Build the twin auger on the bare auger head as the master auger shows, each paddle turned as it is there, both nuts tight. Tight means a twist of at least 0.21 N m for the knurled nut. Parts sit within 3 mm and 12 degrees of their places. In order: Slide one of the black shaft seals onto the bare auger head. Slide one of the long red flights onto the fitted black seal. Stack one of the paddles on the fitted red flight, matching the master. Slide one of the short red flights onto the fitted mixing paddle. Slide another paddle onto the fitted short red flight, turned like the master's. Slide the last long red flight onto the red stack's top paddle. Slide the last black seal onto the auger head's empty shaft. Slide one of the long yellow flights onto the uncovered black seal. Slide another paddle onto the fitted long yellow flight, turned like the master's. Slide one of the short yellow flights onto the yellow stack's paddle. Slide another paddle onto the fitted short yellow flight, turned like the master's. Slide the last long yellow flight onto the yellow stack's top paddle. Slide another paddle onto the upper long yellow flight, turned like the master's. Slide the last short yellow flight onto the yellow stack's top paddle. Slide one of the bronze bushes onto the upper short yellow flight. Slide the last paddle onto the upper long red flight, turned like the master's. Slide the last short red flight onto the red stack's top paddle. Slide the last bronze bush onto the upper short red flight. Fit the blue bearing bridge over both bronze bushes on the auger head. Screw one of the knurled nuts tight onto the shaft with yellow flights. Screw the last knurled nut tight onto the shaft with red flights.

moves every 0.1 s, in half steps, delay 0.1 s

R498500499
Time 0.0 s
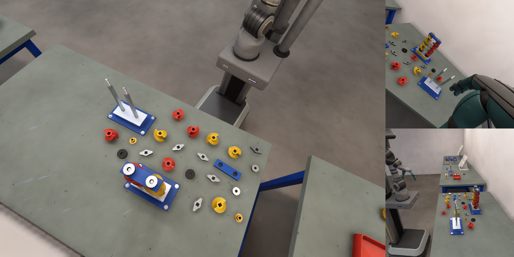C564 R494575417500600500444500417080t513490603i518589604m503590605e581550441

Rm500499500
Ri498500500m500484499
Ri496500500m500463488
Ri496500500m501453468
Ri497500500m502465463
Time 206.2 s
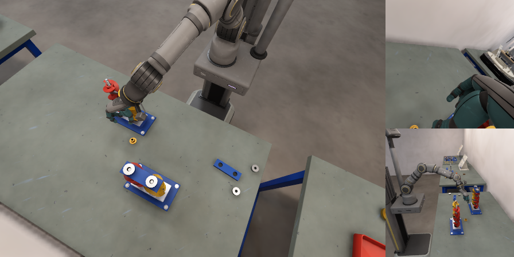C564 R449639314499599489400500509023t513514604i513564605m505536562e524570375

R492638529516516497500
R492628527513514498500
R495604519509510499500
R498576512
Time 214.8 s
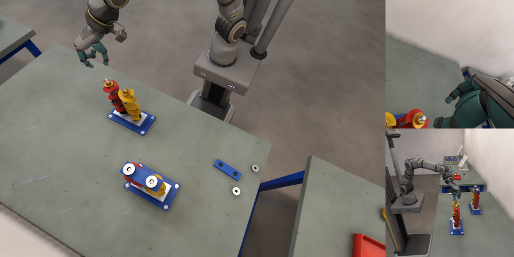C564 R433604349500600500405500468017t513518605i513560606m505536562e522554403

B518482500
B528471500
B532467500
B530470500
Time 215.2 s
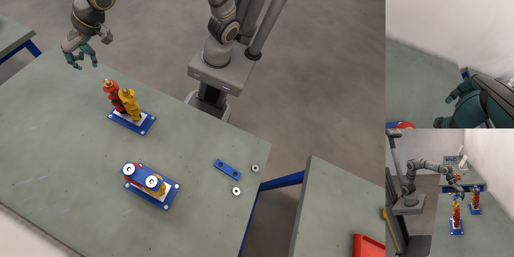C564 R422604345500600500405500469017t513518605i513560606m505536562e514554400

B521480500
hold
hold
hold
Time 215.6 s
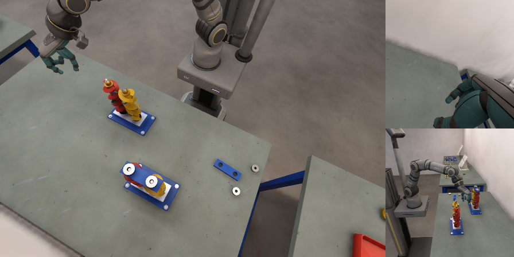C564 R413604342500600500405500469017t513518605i513560606m505536562e502554396

hold
hold
hold
hold
R519510490500496500500t500496500i500504500
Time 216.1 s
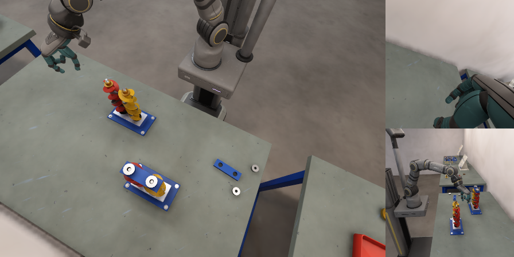C564 R413604342500600500405500469017t513518605i513560606m505536562e503554396

R540524476500490500500t500491500i500509500
R571542457500482500500t500490500i499510500
R592554444500476500500
R608562435500474500500i500503500
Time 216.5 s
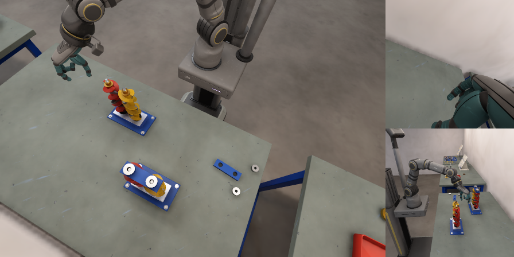C564 R423610336500600500408500460031t512509605i512570606m505536562e507552397

R616564431500472500500
R618564432501474498500
R620564433501474498500
R621564431501476498500
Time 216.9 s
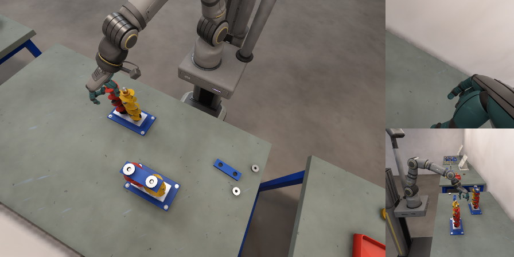C564 R442620326500600500415500447033t512508605i513571606m505536562e512551398

R623562430500478500500
R625560430500478500500
R627558431498480499500
R628556433499482497500
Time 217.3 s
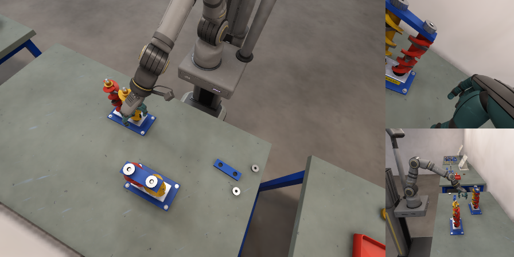C564 R464631313499600500423500436033t512508605i513571606m505536562e516551395

R629556436501484498500
R632556441500484500500
R633558448500484500500
R637558456498484499500
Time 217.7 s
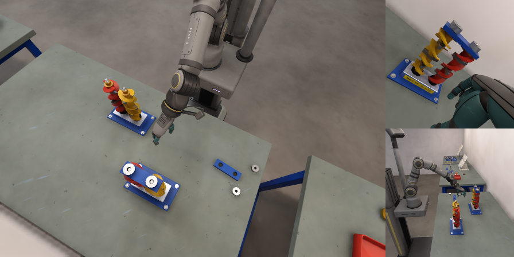C564 R487641302500600500430500429033t512508605i513571606m505536562e519552388

R638558458499486497500
R639560463498486499500
R638560465500486500500e537530450
R639560467500486500500e540534448
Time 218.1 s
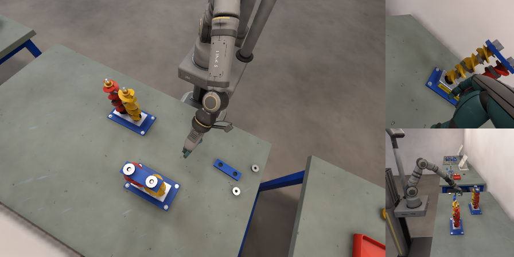C564 R512652295500600500437500423033t512508605i513571606m505536562e525556380

R639560469500486500500
R634562472498486499500
R622564474498488499500
R590560481499492497500
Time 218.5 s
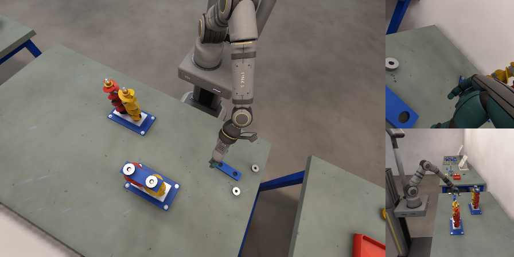C564 R539664289499600500444500417033t512508605i513571606m505536562e536565369

R555554490501494498500
R523534495
hold
R500502500498500499500
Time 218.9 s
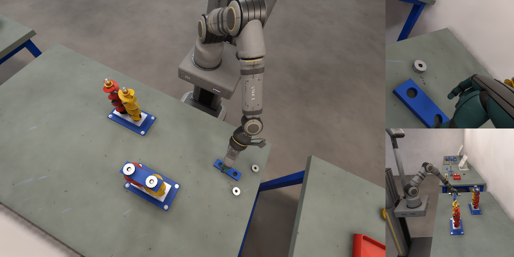C564 R546672287500600501446500416033t512508605i513571606m505536562e540570364

hold
hold
hold
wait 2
R496498501
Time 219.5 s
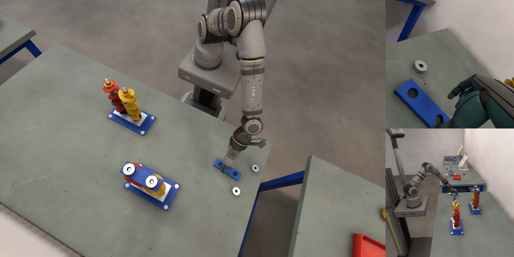C564 R546672288500600500446500416033t512508605i513571606m505536562e540570365

hold
R496498501
R496498501
hold
hold
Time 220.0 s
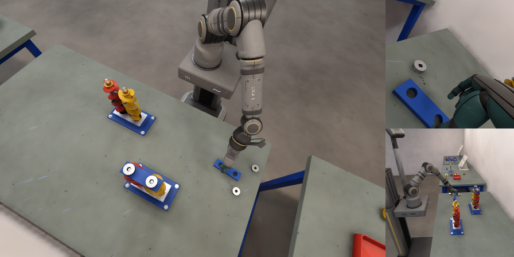C564 R546671288500600500446500416033t512508605i513571606m505536562e540570365

hold
R509510493
R519522488
R524536485
R519540488
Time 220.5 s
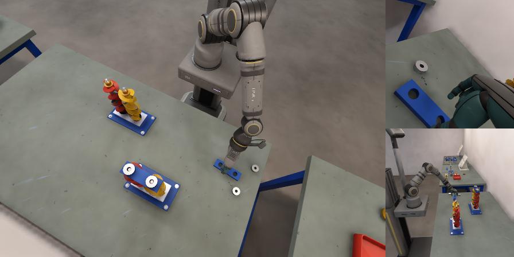C564 R547673287500600500446500416033t512508605i513571606m505536562e540571363

R511538493
R503530497
R500518500
hold
